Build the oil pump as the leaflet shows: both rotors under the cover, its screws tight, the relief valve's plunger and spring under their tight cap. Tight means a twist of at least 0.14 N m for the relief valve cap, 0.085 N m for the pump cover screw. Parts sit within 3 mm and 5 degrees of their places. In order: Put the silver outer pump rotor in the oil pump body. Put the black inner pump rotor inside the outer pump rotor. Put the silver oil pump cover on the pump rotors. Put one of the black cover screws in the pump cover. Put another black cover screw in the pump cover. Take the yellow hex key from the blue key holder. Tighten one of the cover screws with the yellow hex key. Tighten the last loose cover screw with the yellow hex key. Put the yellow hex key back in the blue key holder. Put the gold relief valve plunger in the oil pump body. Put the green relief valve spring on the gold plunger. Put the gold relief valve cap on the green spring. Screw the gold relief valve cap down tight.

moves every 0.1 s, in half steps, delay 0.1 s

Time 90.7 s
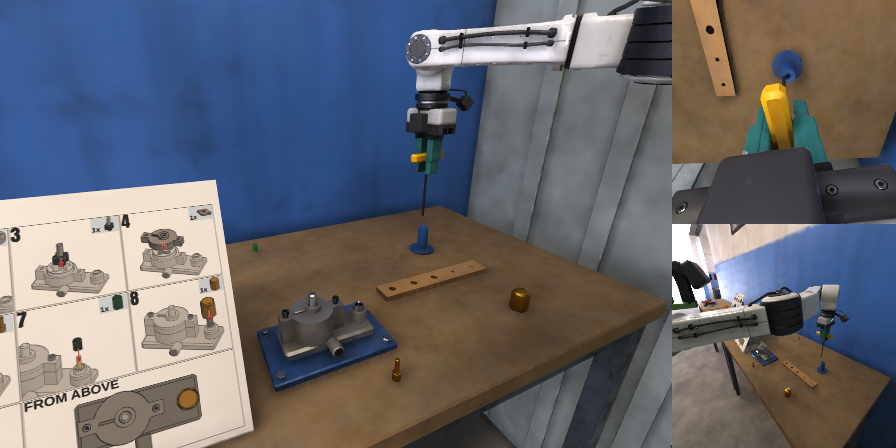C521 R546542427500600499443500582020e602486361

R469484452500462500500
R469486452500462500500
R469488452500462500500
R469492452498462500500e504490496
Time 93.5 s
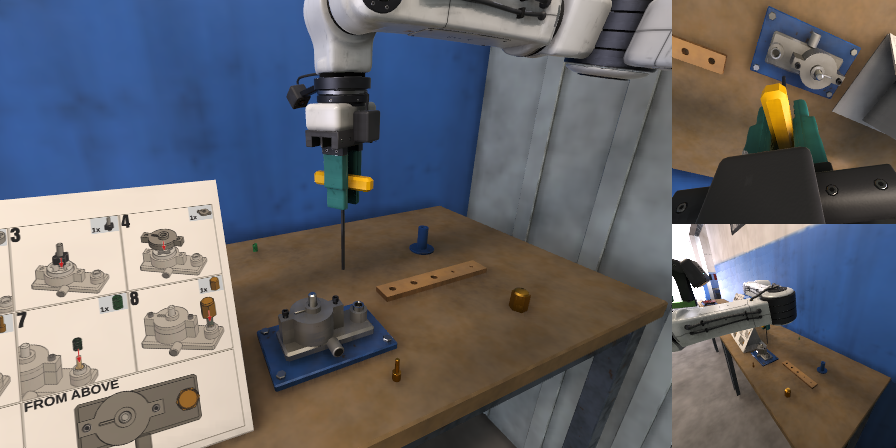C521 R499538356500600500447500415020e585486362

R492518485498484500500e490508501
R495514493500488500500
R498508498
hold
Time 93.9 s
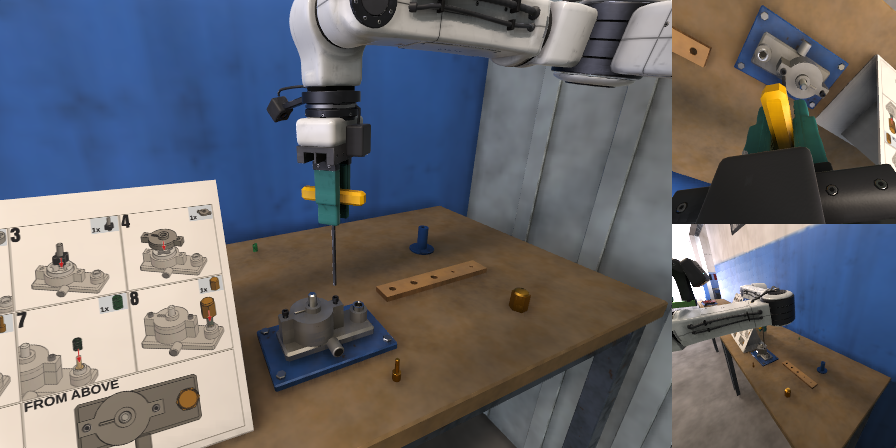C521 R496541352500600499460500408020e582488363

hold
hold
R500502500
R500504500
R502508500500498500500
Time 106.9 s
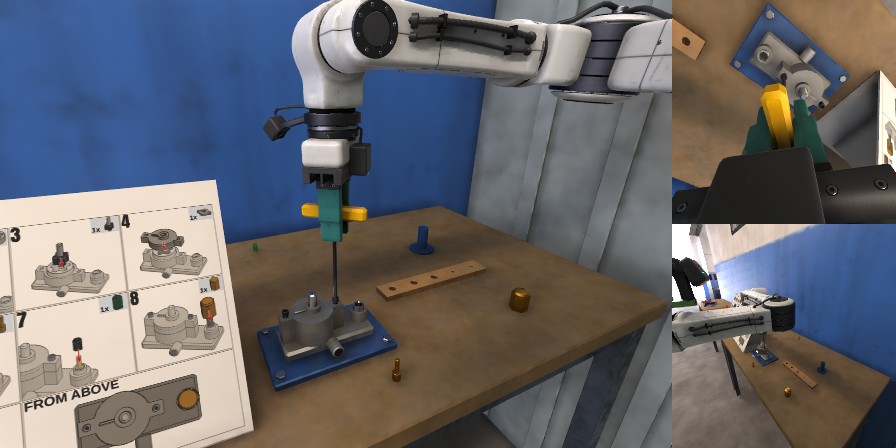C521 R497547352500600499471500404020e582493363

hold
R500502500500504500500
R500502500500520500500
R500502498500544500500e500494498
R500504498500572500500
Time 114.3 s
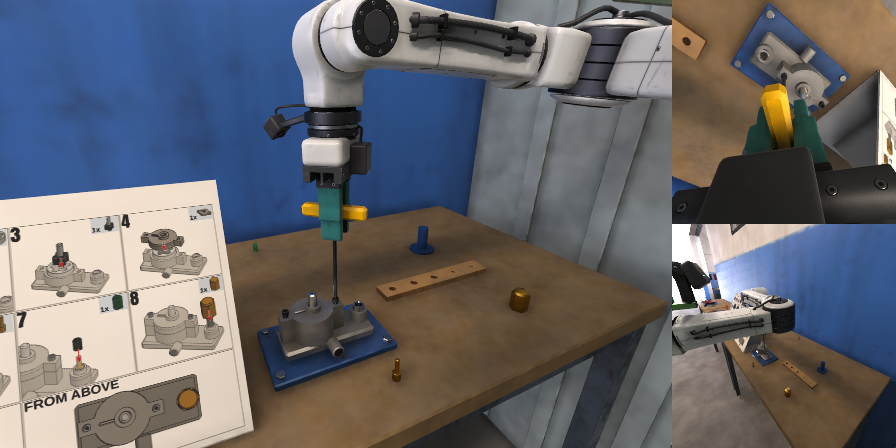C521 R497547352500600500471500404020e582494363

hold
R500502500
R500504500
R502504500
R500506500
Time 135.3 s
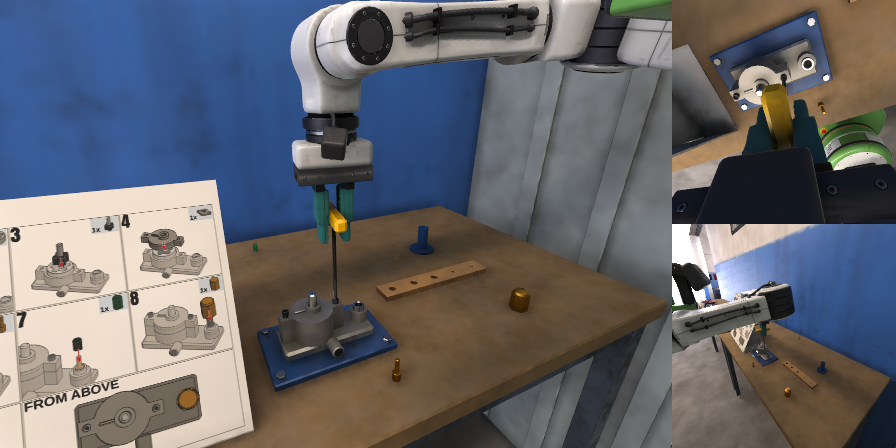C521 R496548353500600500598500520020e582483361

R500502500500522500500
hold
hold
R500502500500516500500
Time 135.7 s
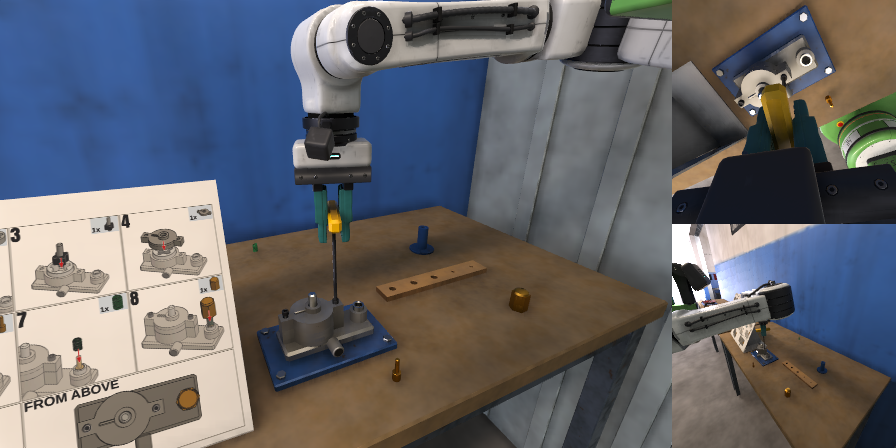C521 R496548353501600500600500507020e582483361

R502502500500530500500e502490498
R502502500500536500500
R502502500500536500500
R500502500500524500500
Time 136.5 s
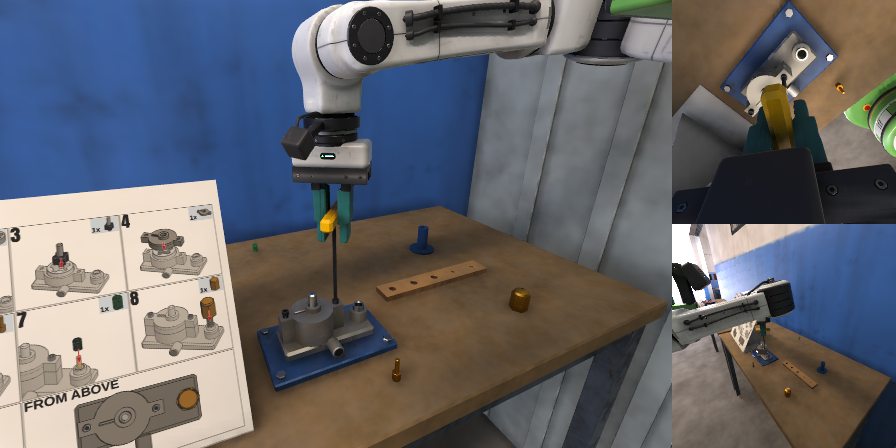C521 R497548353500600500598500479020e582481361

R500502498500514500500
R500502500500514500500
hold
hold
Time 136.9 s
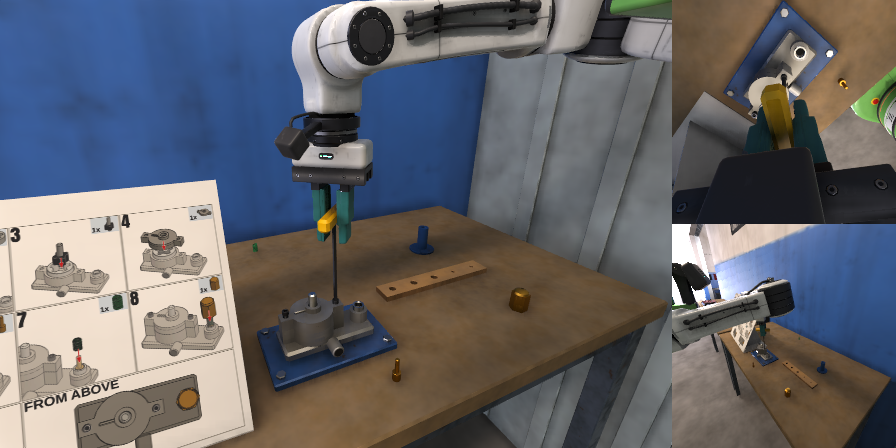C521 R497548352500600500595500470020e582481361

hold
R500500500500494500500
R500498500500486500500
R500490500
R500482500500494500500
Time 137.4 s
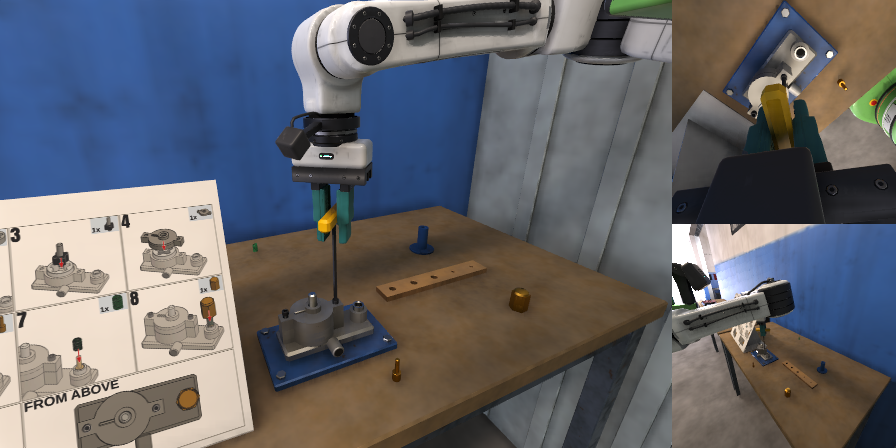C521 R497548352500600500597500474020e582481361

R500484500500492500500
R500492500500484500500e500492498
R500494500500472500500
R500490500500464500500
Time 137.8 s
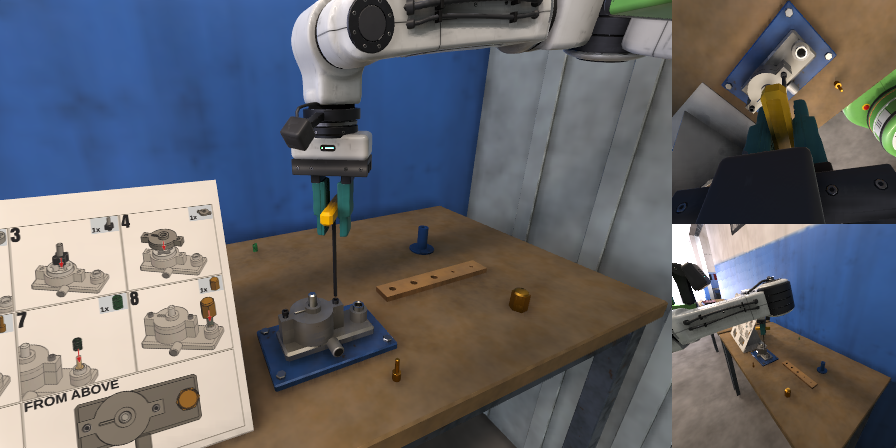C521 R497546353500600500598500481020e582480361

R500490500500462500500
R498490498500462500500
R498492498500462500500
R498492500500462500500
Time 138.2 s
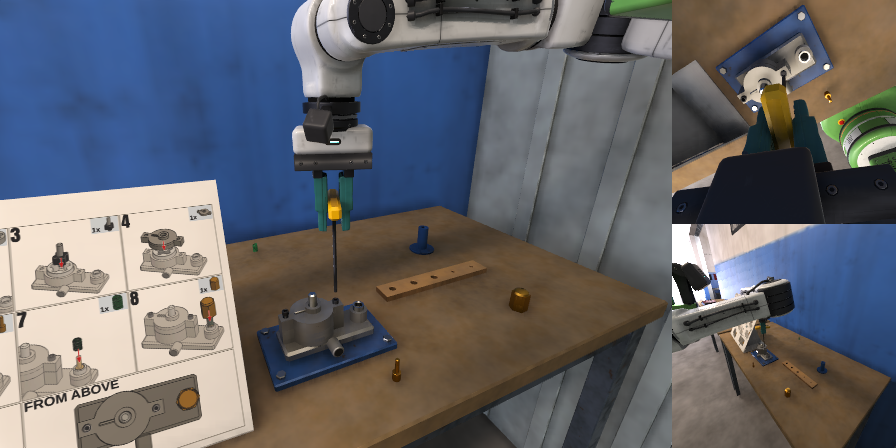C521 R497544352500600500600500509020e582481361

R498492500500462500500e498500500
R496490500500462500500
R496490498500462500500
R498492498500462500500
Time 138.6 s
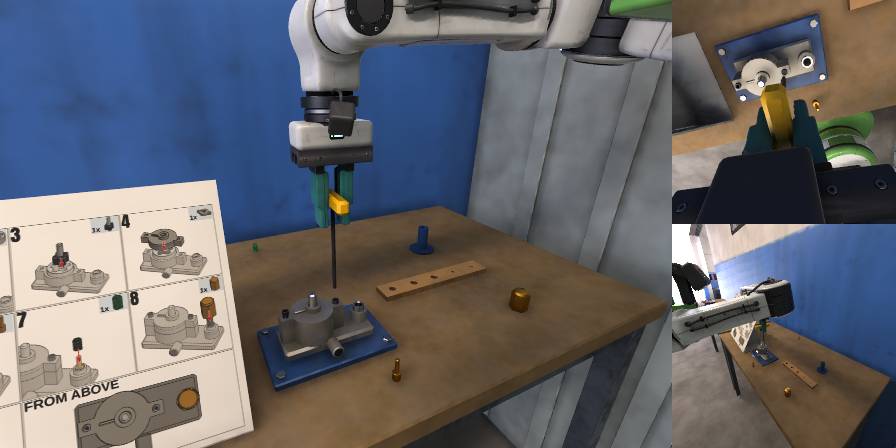C521 R496542352500600500593500536020e581481361

R498494498500462500500
R496494498500462500500
R494494497500462500500e494500499
R494492497500462500500
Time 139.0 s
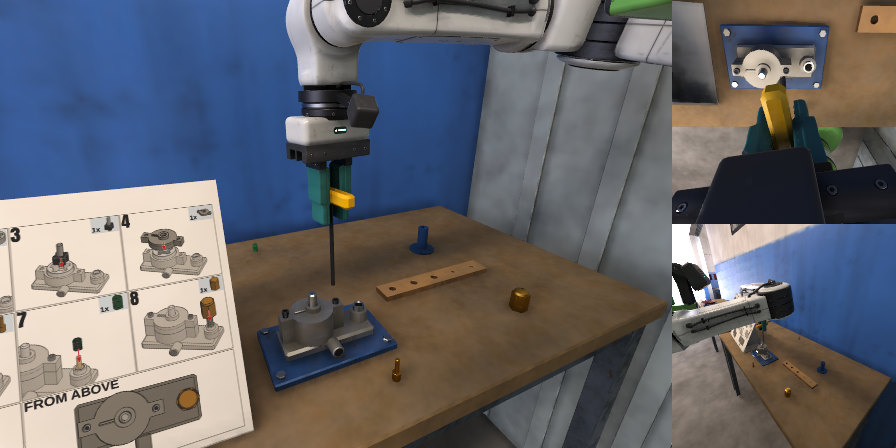C521 R495541352500600500579500561020e581483361

R494494497500462500500
R492496495500462500500
R492496495500462500500
R492496495500462500500
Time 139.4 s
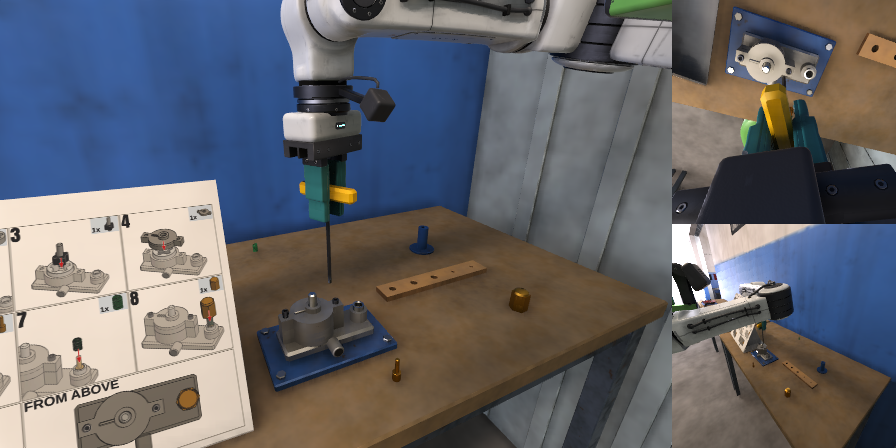C521 R494540351500600500559500581020e579484361

R492496497500462500500e492502499
R492496497500462500500
R492496497500462500500
R492498495500462500500
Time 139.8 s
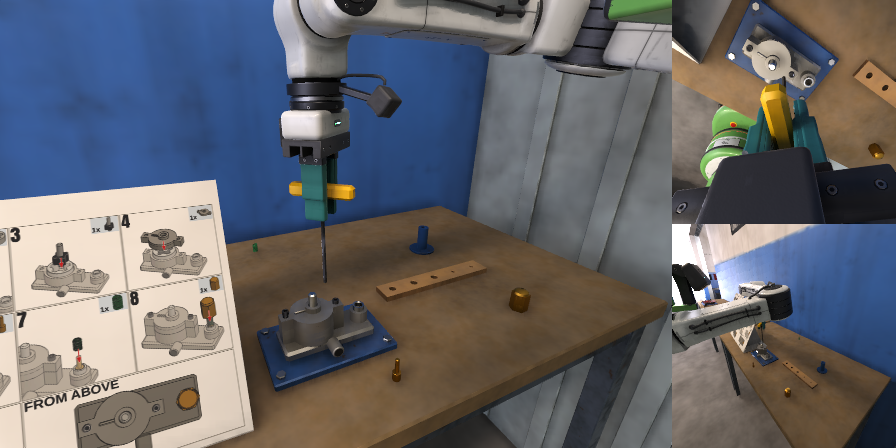C521 R492539351500600500533500594020e577485361

R492498495500462500500
R492498497500462500500e492502499
R492498497500462500500
R492498495500462500500
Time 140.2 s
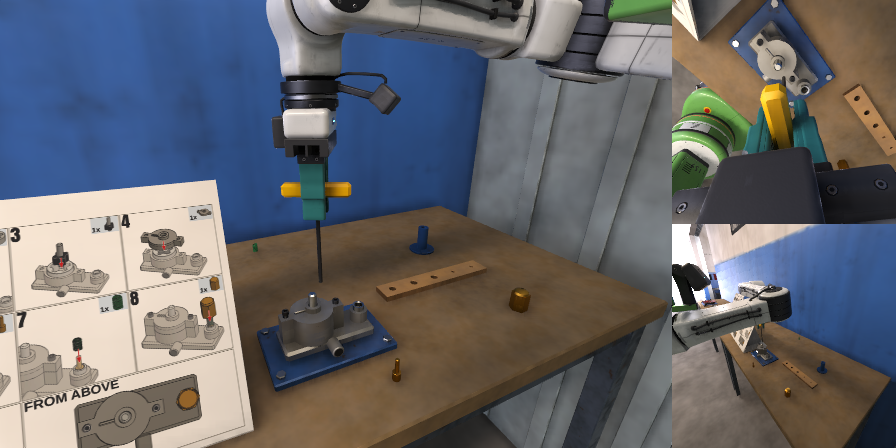C521 R491538350500600500505500600020e575486361

R492498495500462500500
R492498495500462500500
R494500495500462500500
R494500497500462500500e494502499
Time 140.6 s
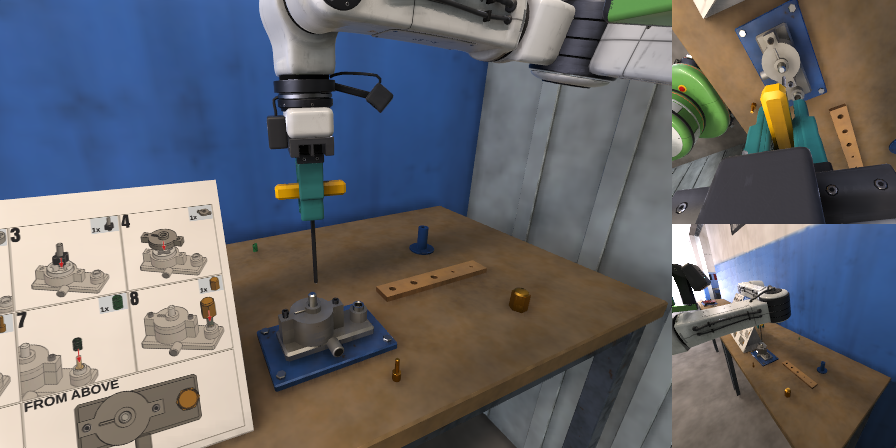C521 R489538349500600500477500597020e573488361

R492500497500462500500
R492498495500462500500
R492500495500462500500
R492500495500462500500
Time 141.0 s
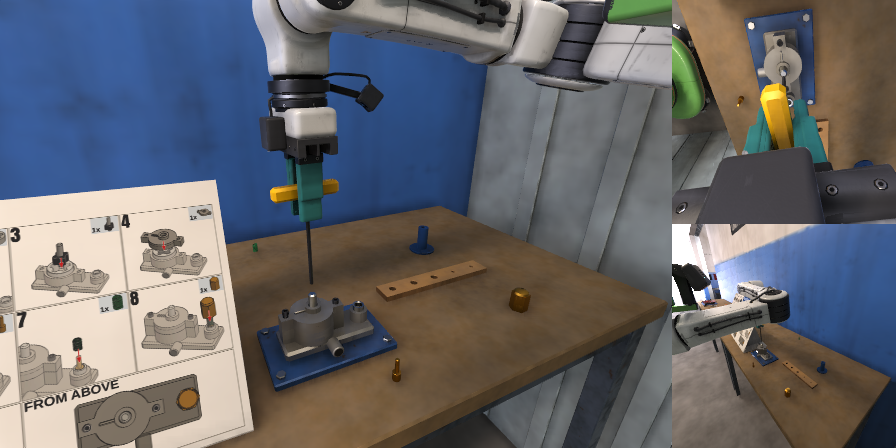C521 R487538348501600500450500587020e572489361

R492500495500462500500
R492498497500462500500e492500499
R492500497500462502500
R492500497500462502500
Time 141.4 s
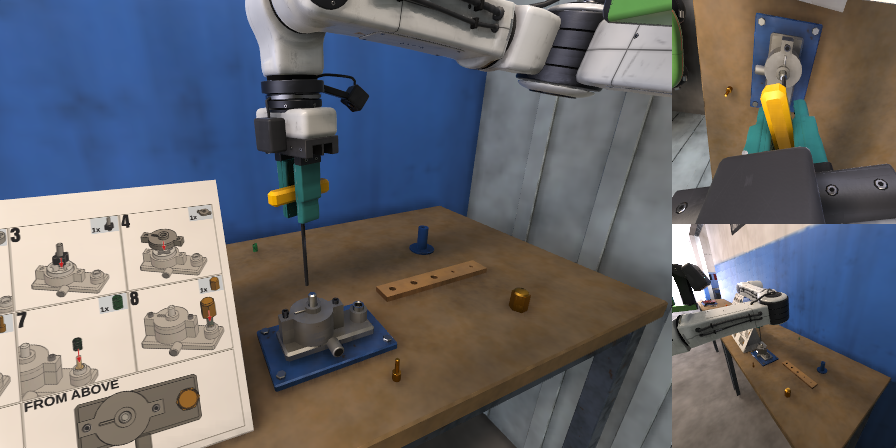C521 R486538347501600500428501569020e570490361

R492500495500462500500
R492498495500462500500
R492500495500462500500
R492500497500462500500e492498497
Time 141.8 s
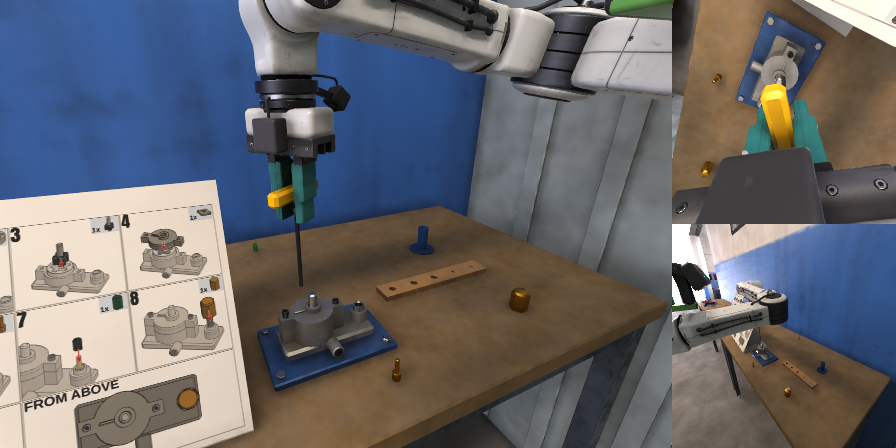C521 R484538346500600500411500546020e568492361

R492500497500462500500
R492500497500462500500
R492500495500462500500
R492502495500462500500
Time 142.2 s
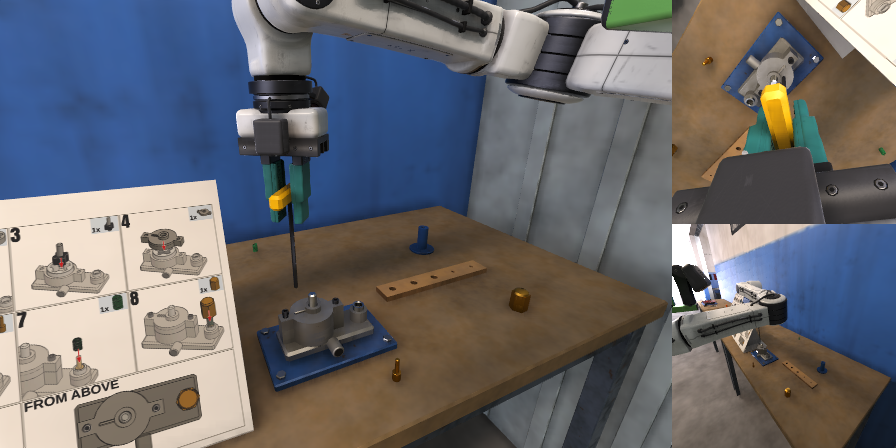C521 R482538346500600500402500519020e566492361

R492502497500462500500
R492502497500462500500
R494504495500462500500e494502499
R494506495500462500500
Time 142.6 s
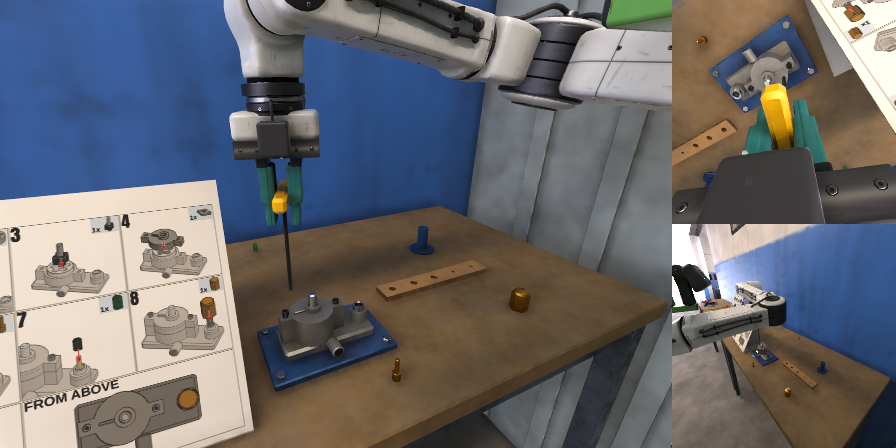C521 R481539345501600500400501491020e564494360

R494506497500462502500
R496508498500462502500
R498506500500462500500
R498506498500462500500
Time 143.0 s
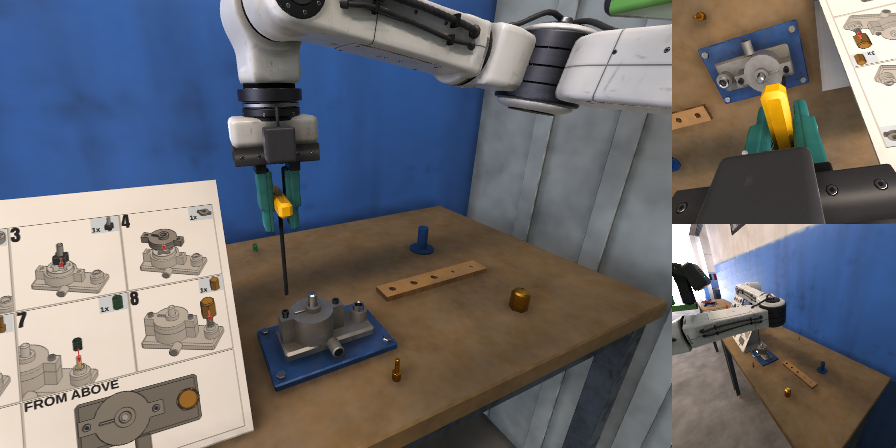C521 R480540344500600500407500463020e563496360

R498508498500462500500e500502500
R498508498500462500500
R498508500500462500500
R500508500500462500500
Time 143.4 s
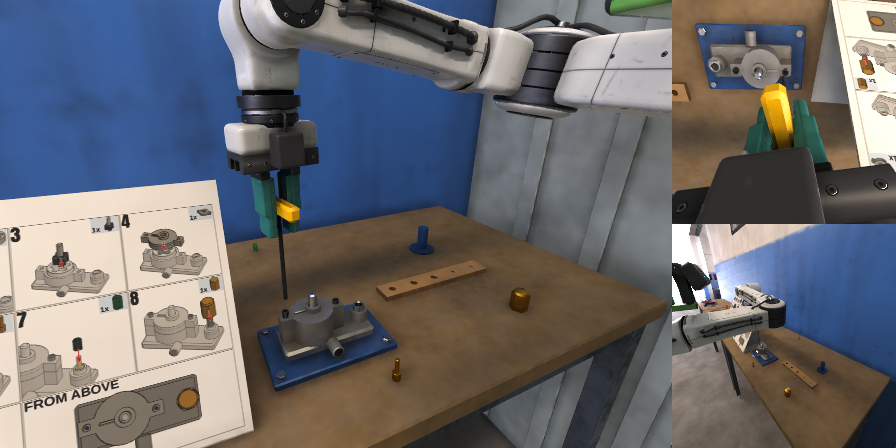C521 R479542344500600500421500438020e563497360

R500506500500462500500
R500508500500462500500
R500508500500462500500
R500508500500462500500e500502500
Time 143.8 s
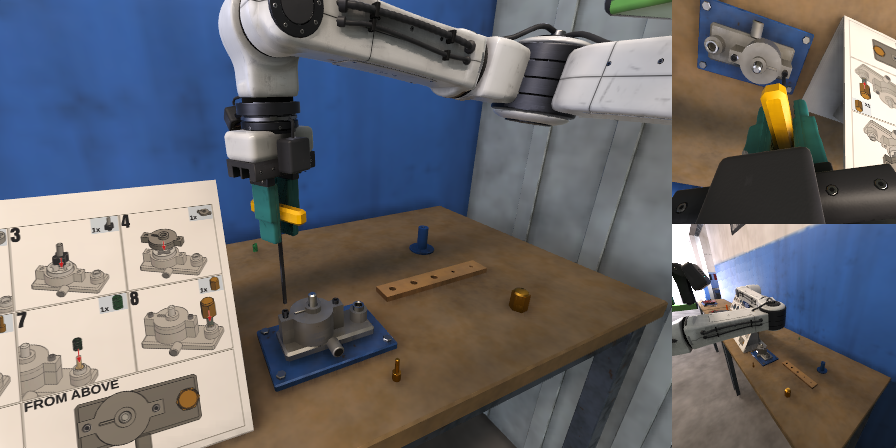C521 R479544344500600500442500419020e562499360

R500506500500468500500
R500504500500476500500
R500502500500482500500
R500502498500488500500
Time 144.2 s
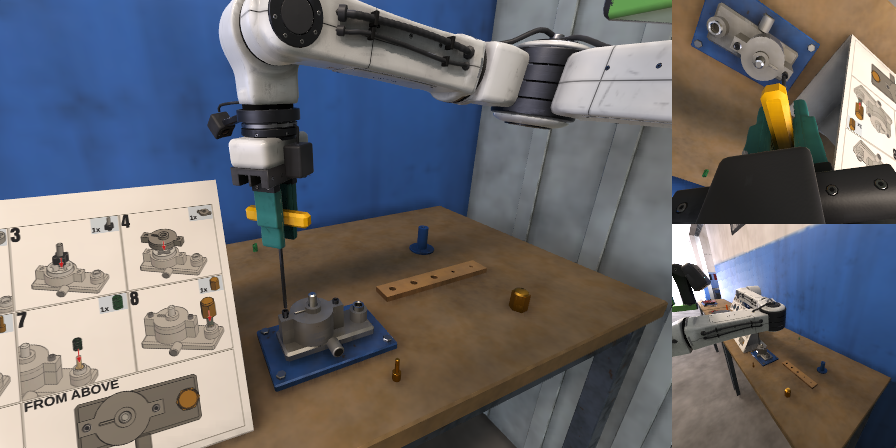C521 R479545344501600500463500407020e562500360

hold
R500500500
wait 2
R500500500
R500502498500504500500
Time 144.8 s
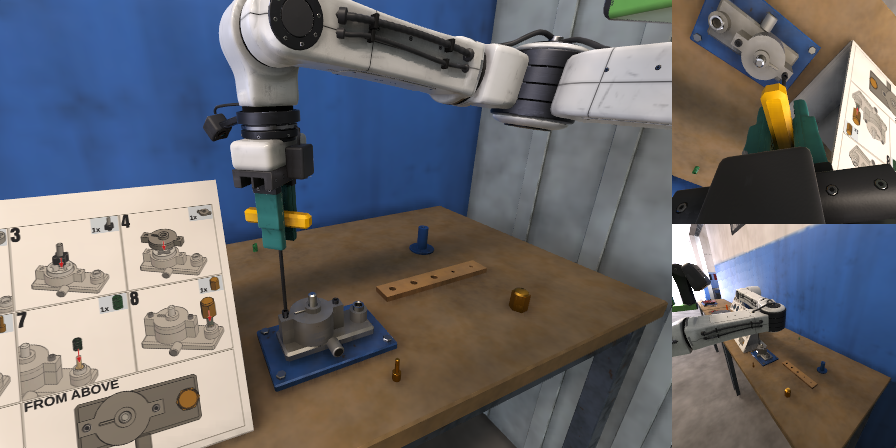C521 R479546344501600500468500405020e562500360

R498502498
R498500498500504500500
hold
hold
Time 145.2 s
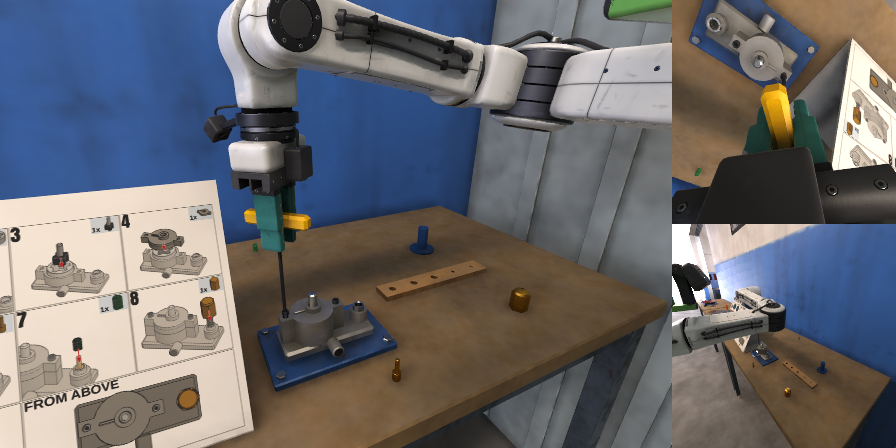C521 R479546344501600500465500406020e562501360

hold
R500500502
R500502502
R500504500
R500504500
R500504500
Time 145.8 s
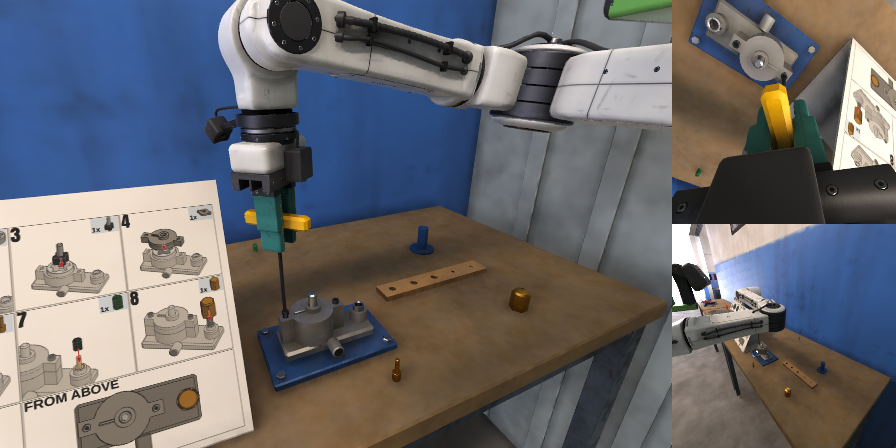C521 R479547344501600500465500406020e562501360

R500504500
R500502500
R500502500
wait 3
R500502500500504502500
R500502500500516502500
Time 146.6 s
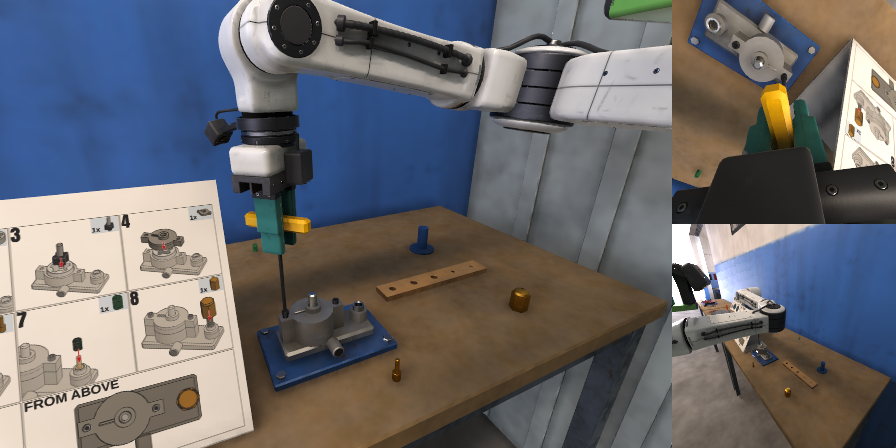C521 R479547344501600500465500406020e562501360

R500502500500534500500
R498502498500554500500e498494500
R498502498500570500500
R498502498500578500500
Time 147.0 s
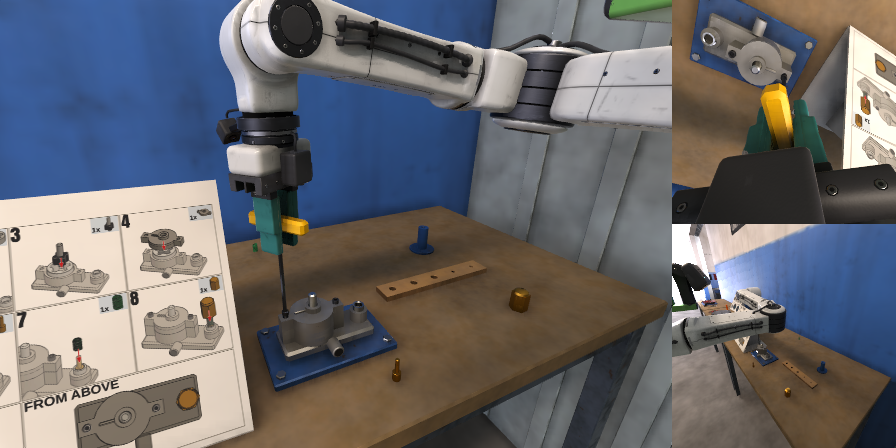C521 R479547344500600499444500417020e562501360

R498502498500578500500e498496500
R498502498500578500500
R498502500500580500500
R498502500500578500500
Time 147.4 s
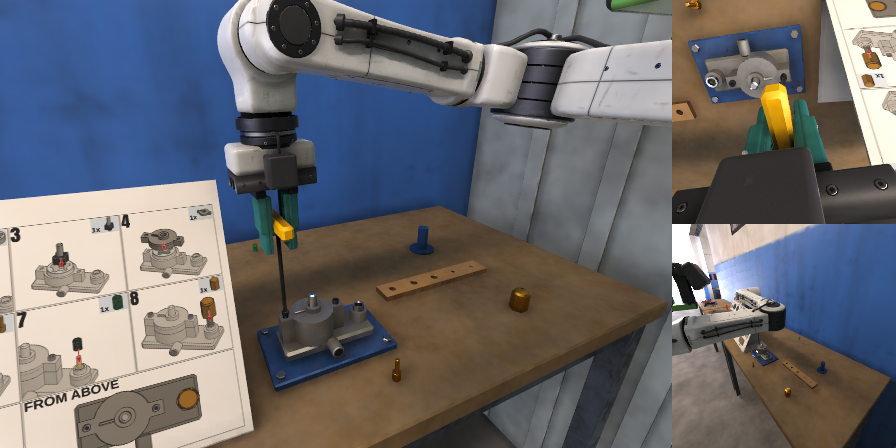C521 R479547343501600500408500461020e562500360

R498502500500578500500
R500502500502578500500e502490500
R500502500500578500500
R500502500500578502500
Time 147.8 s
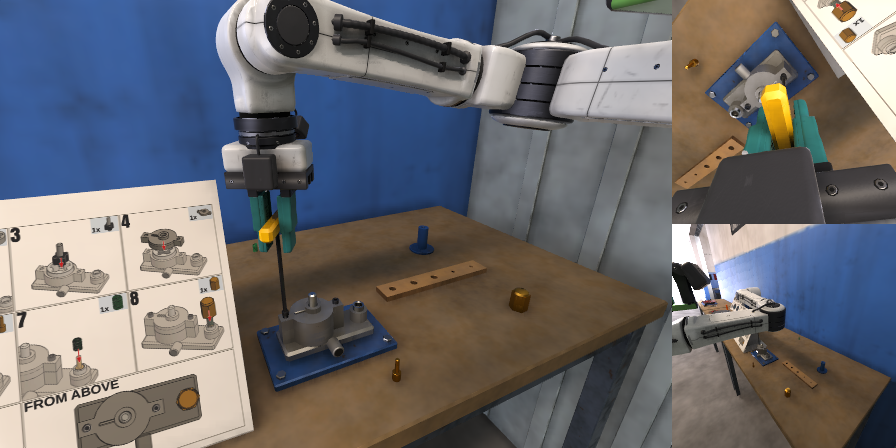C521 R478547343501600500402501518020e562500360

R498502500500578500500e500494498
R498502500500578500500
R498502500500578500500
R498502500500578500500
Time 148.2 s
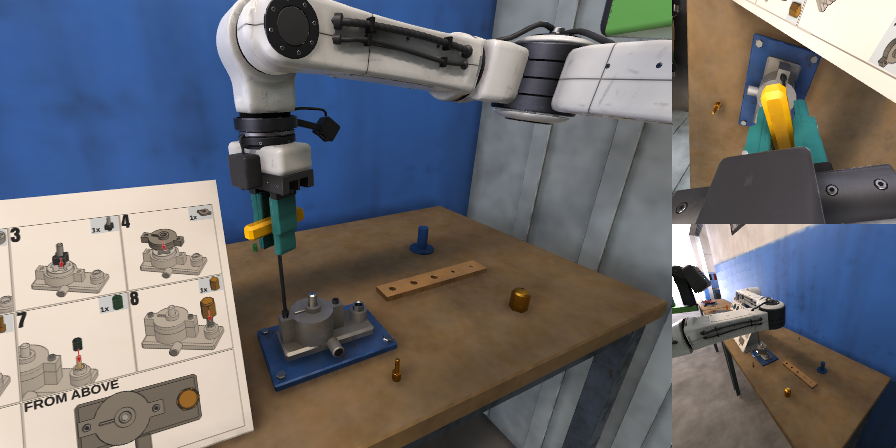C521 R478547344500600500427500569020e562498360

R498502502500578500500e498494500
R498502502500578500500
R500502502500580502500
R500502500500580502500e502494500
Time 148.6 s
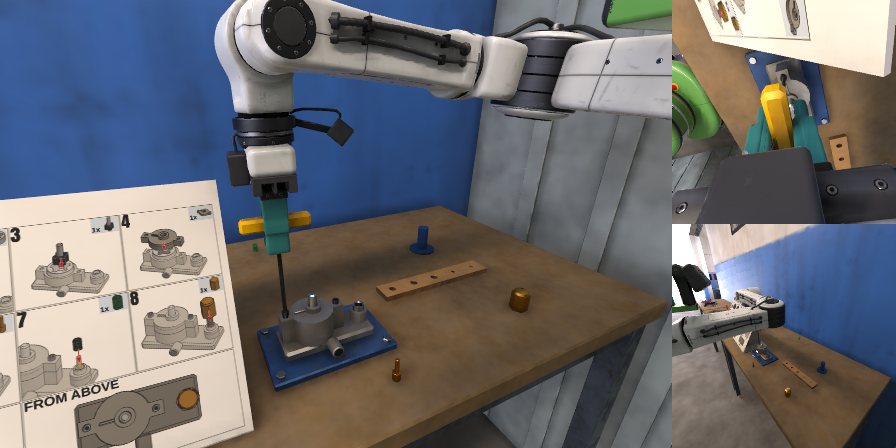C521 R478547344501600500477500597020e562497360

R500502502500578502500
R500502502500578500500
R500502502500578500500
R500502500502578500500e502492500
